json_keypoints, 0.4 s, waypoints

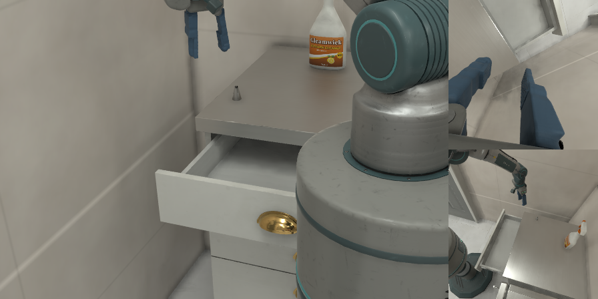R 700 93 1060, 11 2 -99, 3 100 2, 57. Camera -699 552 1556, 84 -31 -46, -37 -93 -5
{"arm": {"points": [685.9, 90.3, 1179.3, 698.6, 54.3, 1059.2, 700.8, 131.3, 1061.1]}}

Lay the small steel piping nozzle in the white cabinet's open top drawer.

{"arm": {"points": [774.1, -17.7, 1098.6, 796.0, -51.8, 980.9, 798.9, 14.3, 980.9]}}
